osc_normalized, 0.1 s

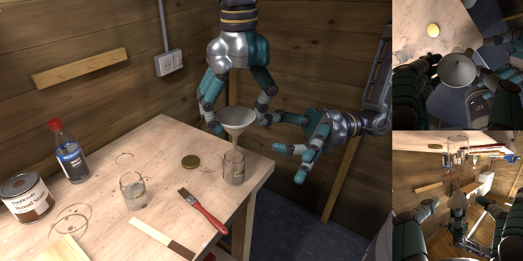R 480 -225 167, 65 76 6, -76 65 0, 109, tips 0 -70 232, 37 163 208, 0 67 235, -37 164 207. L 552 -136 250, 0 0 -100, -65 -76 0, 106, tips 0 66 233, 37 -56 235, 0 -68 235, -37 -58 235. Camera 244 362 604, 56 -60 -56, -76 -65 -7

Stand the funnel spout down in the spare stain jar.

[-0.035, -0.057, 0.005, 0.000, 0.000, 0.000, -0.09, 0.000, 0.000, 0.000, 0.000, 0.000, 0.000, 0.000, 0.000, 0.000, 0.000, 0.000, 0.000, 0.000, 0.000, 0.000, 0.000, 0.000, 0.000, 0.10, 0.000, 0.000, 0.000, 0.000, 0.000, 0.000, 0.000, 0.000, 0.000, 0.000, 0.000, 0.000]
